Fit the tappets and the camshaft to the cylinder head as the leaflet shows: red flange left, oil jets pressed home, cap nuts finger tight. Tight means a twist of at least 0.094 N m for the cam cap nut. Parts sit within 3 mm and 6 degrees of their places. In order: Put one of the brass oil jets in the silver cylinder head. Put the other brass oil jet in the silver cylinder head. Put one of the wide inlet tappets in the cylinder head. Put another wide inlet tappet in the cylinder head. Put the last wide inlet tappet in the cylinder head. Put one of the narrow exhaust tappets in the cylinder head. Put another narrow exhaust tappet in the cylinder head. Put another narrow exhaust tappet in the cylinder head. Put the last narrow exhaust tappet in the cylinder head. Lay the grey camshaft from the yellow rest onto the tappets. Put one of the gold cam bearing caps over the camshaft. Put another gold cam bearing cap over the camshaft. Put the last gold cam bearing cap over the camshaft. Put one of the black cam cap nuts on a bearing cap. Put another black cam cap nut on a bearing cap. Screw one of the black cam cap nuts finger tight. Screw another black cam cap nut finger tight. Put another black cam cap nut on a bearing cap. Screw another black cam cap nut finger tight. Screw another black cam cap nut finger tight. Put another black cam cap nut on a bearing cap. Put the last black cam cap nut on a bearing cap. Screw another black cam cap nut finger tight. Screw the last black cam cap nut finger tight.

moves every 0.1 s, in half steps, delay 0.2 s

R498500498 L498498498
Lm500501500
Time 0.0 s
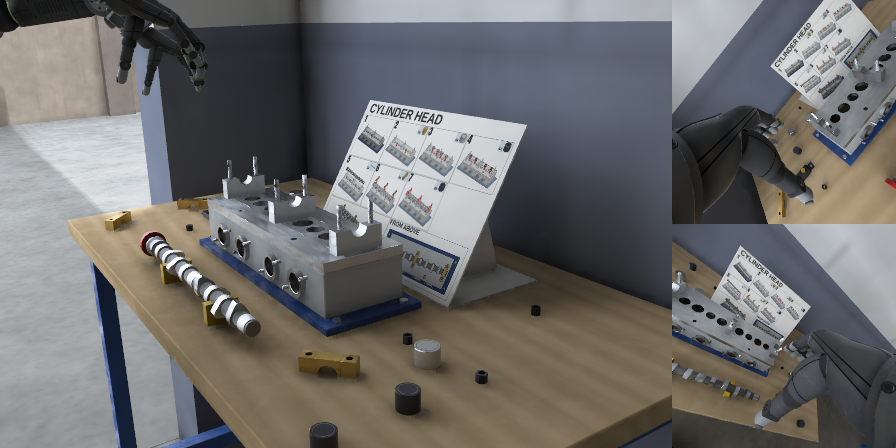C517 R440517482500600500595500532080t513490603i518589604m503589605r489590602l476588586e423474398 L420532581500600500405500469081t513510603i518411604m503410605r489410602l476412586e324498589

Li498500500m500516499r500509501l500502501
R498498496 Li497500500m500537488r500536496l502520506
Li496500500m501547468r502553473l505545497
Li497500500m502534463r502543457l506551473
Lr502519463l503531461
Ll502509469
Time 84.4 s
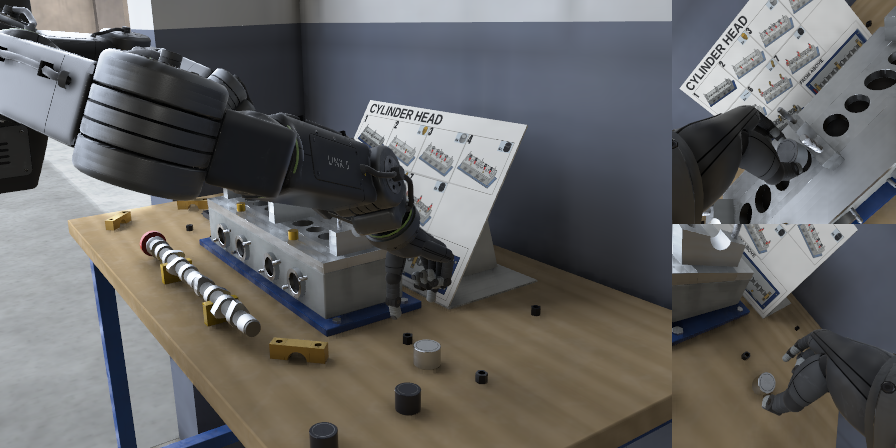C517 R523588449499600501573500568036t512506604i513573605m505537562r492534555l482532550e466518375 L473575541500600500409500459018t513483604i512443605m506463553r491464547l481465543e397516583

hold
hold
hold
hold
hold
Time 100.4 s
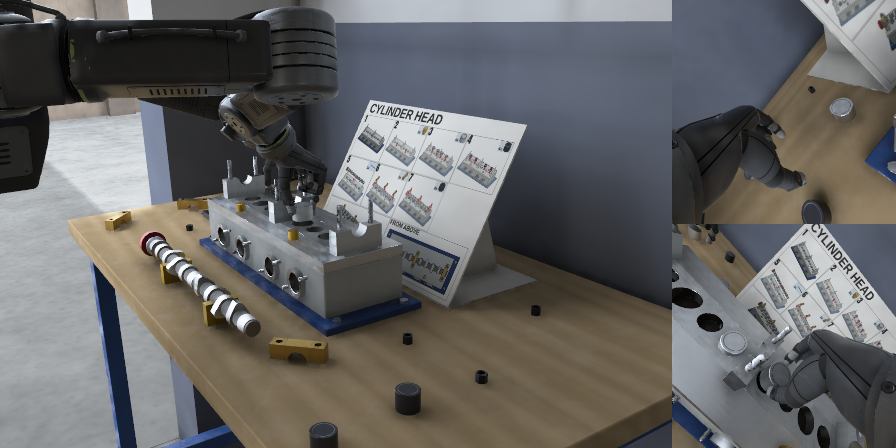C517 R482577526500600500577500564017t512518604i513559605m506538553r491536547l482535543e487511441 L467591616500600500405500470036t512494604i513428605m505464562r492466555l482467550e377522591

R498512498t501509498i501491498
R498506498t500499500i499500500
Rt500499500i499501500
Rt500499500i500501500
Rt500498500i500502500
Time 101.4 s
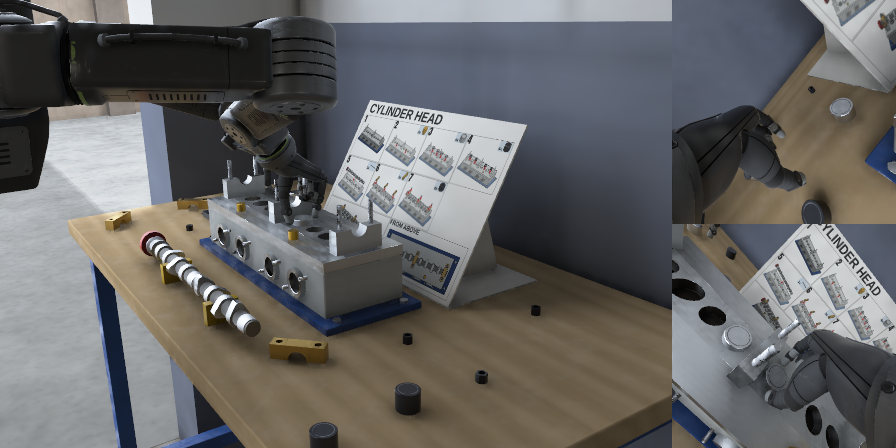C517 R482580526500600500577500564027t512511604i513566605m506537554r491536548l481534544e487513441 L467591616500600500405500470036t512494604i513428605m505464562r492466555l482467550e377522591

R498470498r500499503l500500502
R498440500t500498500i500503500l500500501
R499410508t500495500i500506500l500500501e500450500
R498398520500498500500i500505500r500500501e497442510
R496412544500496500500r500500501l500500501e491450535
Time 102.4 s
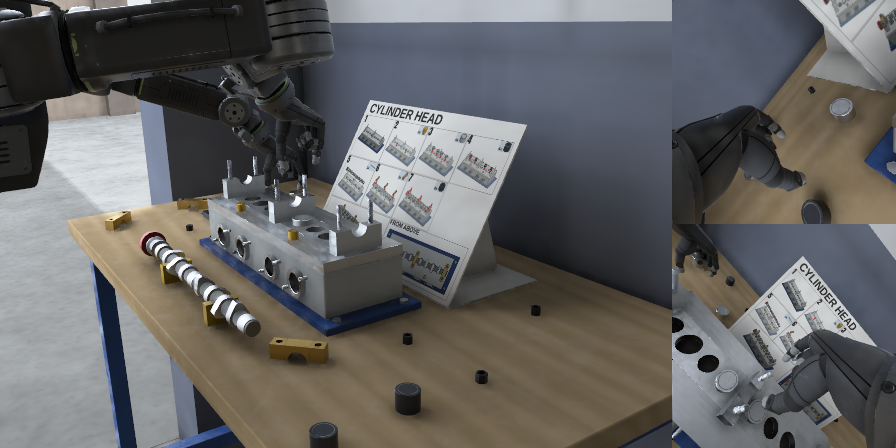C517 R482559538500600500574500567035t513506604i513572605m506536562r491533555l482533549e485502449 L467591616500600500405500470036t512494604i513428605m505464562r492466555l482467550e377522591

R494544590502490498500e458536583
R497544560e467530557
R498532528
hold
hold
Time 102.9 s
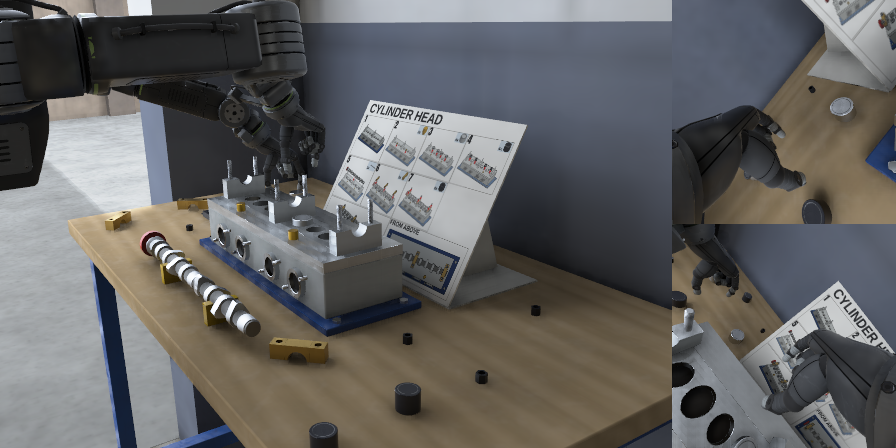C517 R480567561499600499568501573035t513506604i513572605m506536562r491533555l482533549e476509470 L467591616500600500405500470036t512494604i513428605m505464562r492466555l482467550e377522591

R500500496
hold
B501501500
B506507500
B514519500
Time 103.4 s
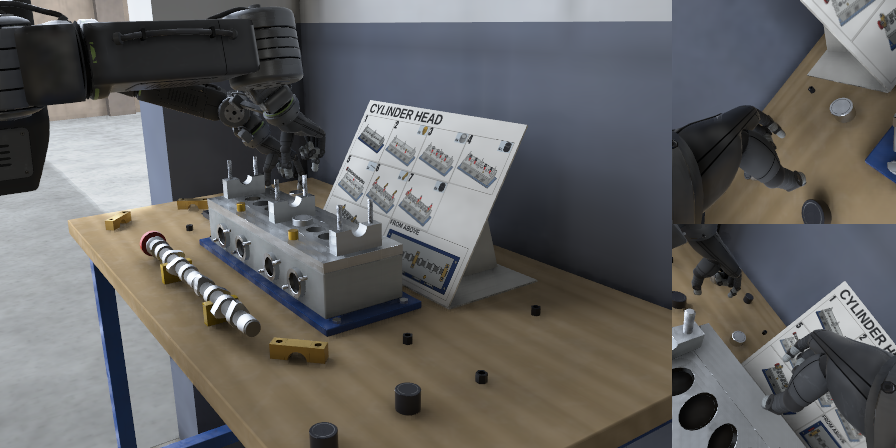C517 R480569563500600500568500573035t513506604i513572605m506536562r491533555l482533549e475510471 L467591616500600500405500470036t512494604i513428605m505464562r492466555l482467550e377522591

R500502504 B523531500
B529538500
B531541500
B529539500
B524531500
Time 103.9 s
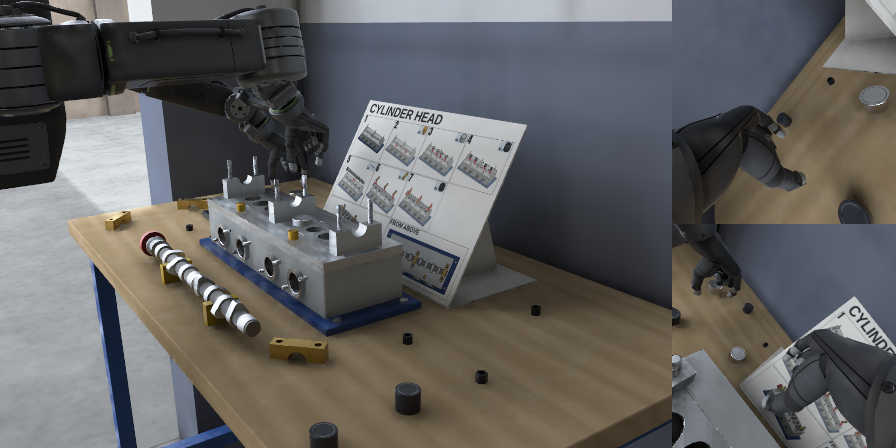C517 R482569577500600500568500573035t513506604i513572605m506536562r491533555l482533549e476510487 L469590631500600500405500470036t512494604i513428605m505464562r492466555l482467550e379522606

B515519500
hold
hold
hold
hold
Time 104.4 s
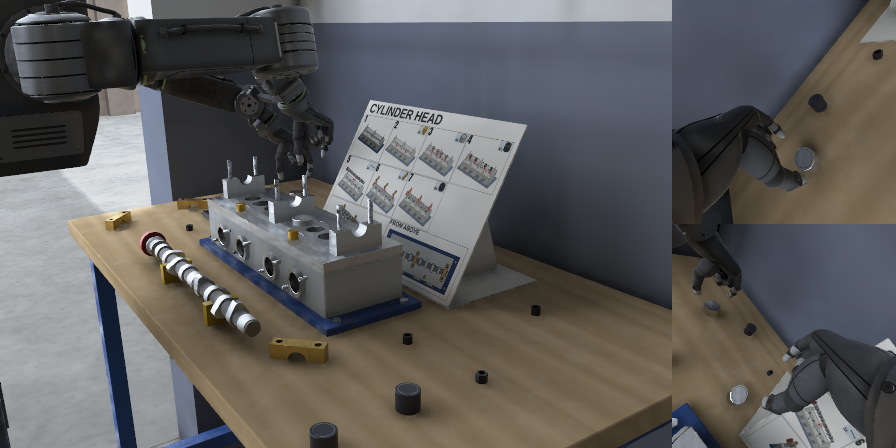C517 R484570596500600500568500573035t513506604i513572605m506536562r491533555l482533549e479509503 L471591649500600499405500470036t512494604i513428605m505464562r492466555l482467550e380522624

hold
hold
hold
hold
hold
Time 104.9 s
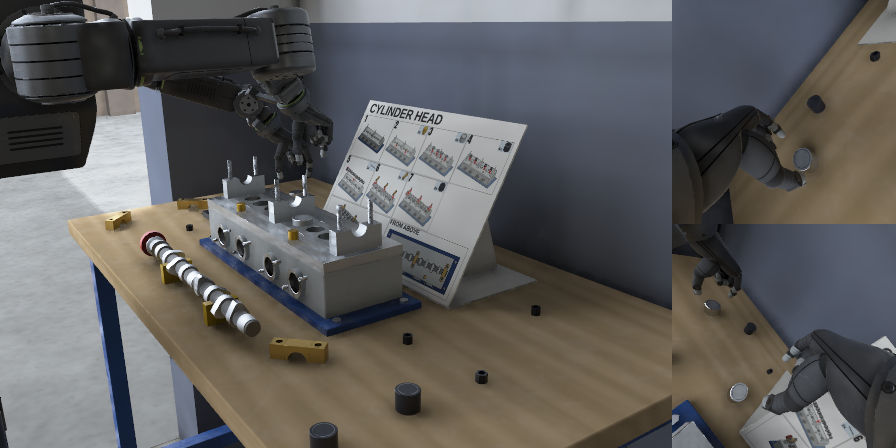C517 R484569595500600500568500573035t513506604i513572605m506536562r491533555l482533549e478510504 L470591649500600499405500470036t512494604i513428605m505464562r492466555l482467550e380522623

hold
hold
hold
R498522498
R496548498
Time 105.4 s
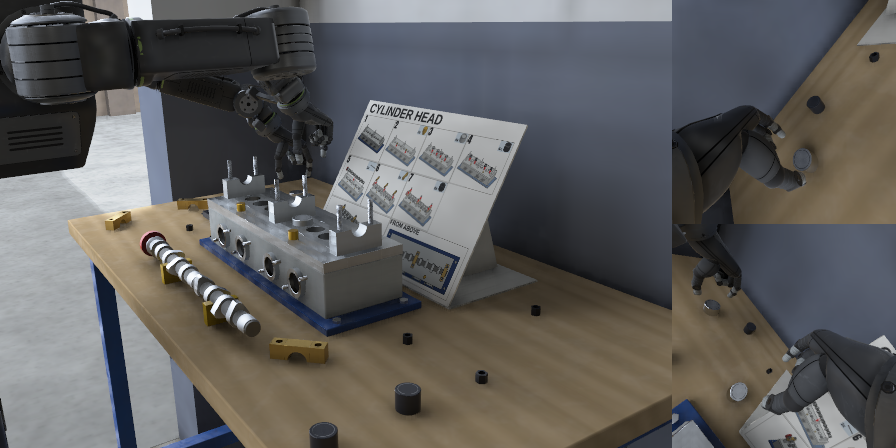C517 R484569595500600500568500573035t513506604i513572605m506536562r491533555l482533549e478510503 L470591648500600500405500470036t512494604i513428605m505464562r492466555l482467550e380522623

R496578498
R494592499
R496586498500498500500e485548513
R496566498
R498538498
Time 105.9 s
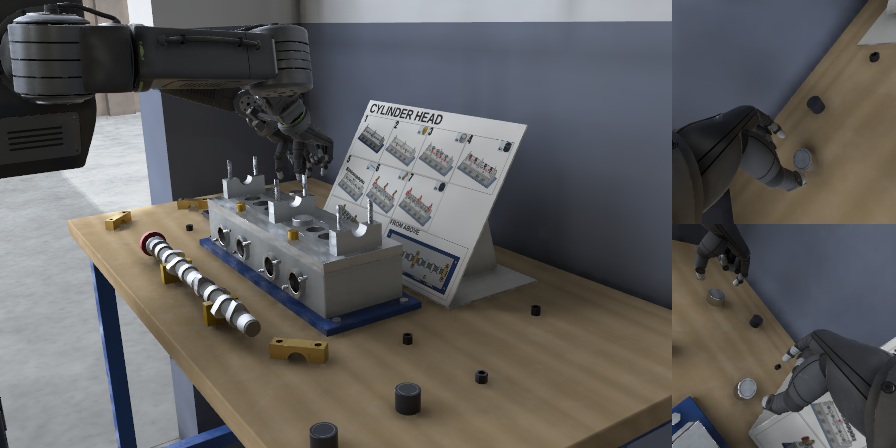C517 R483581595500600500568500573035t513506604i513572605m506536562r491533555l482533549e477517505 L470591648500600500405500470036t512494604i513428605m505464562r492466555l482467550e380522623

hold
hold
R498498496
hold
R498500496 L498500498
R498518498 L502516500
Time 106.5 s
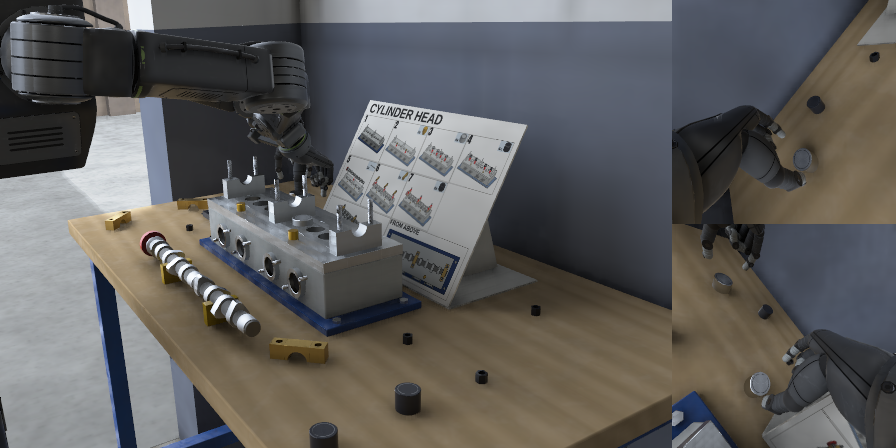C517 R483591595500600500568500573035t513506604i513572605m506536562r491533555l482533549e475522506 L470591648500600500405500470036t512494604i513428605m505464562r492466555l482467550e380522623

R496538498502500500500 L504536502
R498550498 L504550504
R498554498t500503500i500498500l501499501e482550502 L502554504t500497500i500502500
R498544498t500506500i500496500e482550500 L502544500t500495500i500505500
R498532496i500496500e486538501 L500532498t500495500
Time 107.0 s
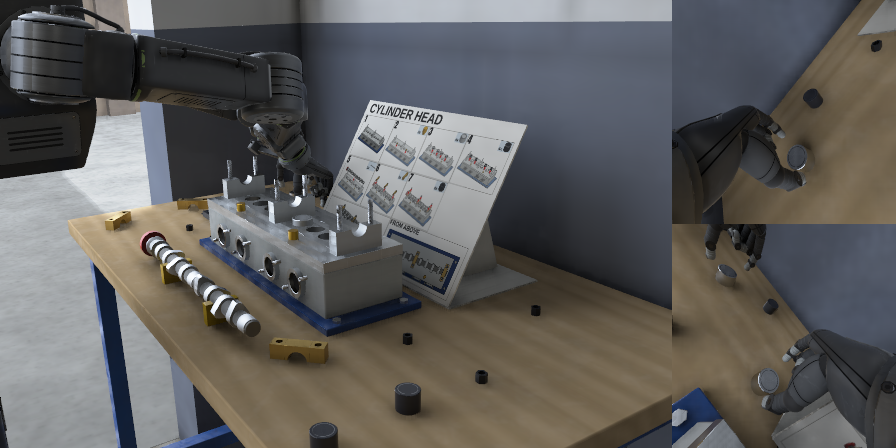C517 R483597596500600500568500574035t513506604i513572605m506536562r491533555l482533549e474526507 L471598650500600499405499470036t512494604i513428605m505464562r492466555l482467550e382525622

R498518496t500505500i500495500e490524501 L498516496t500495500i500505500
Rt500504500i500495500 Lt500496500i500505500
Ri500495500 Lt500496500i500505500
Rt500504500i500495500 Lt500496500i500505500
Rt500504500i500495500 Lt500496500i500505500
